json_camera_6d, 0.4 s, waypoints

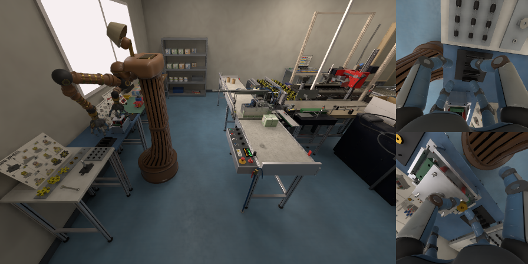R -969 -191 1817, -12 82 57, 8 58 -81, 22, tips 0 -20 178, 115 0 177, 0 22 178, -116 0 177. L -1005 14 1542, 0 82 58, -60 46 -65, 66, tips 0 42 179, 43 0 179, 0 -43 179, -43 0 179. Base. Camera 1101, 0 -82 -58
{"right": {"position": [-0.969, -0.191, 1.817], "rotation": [0.990, 0.048, 0.132, 0.081, 0.577, -0.813], "gripper": 0.022, "thumb": [0.000, -0.020, 0.178], "index": [0.115, 0.000, 0.177], "middle": [0.000, 0.022, 0.178], "ring": [-0.116, 0.000, 0.177]}, "left": {"position": [-1.005, 0.014, 1.542], "rotation": [0.799, 0.350, -0.489, -0.601, 0.460, -0.654], "gripper": 0.066, "thumb": [0.000, 0.042, 0.179], "index": [0.043, 0.000, 0.179], "middle": [0.000, -0.043, 0.179], "ring": [-0.043, 0.000, 0.179]}, "base": [0.000, 0.000, 0.000]}

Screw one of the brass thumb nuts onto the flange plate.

{"right": {"position": [-0.970, -0.192, 1.819], "rotation": [0.990, 0.048, 0.132, 0.081, 0.575, -0.814], "gripper": 0.007, "thumb": [0.000, -0.009, 0.172], "index": [0.115, 0.000, 0.177], "middle": [0.000, 0.007, 0.170], "ring": [-0.116, 0.000, 0.177]}, "left": {"position": [-1.005, 0.014, 1.543], "rotation": [0.799, 0.350, -0.489, -0.601, 0.460, -0.654], "gripper": 0.065, "thumb": [0.000, 0.042, 0.179], "index": [0.043, 0.000, 0.179], "middle": [0.000, -0.043, 0.179], "ring": [-0.043, 0.000, 0.179]}, "base": [0.000, 0.000, 0.000]}
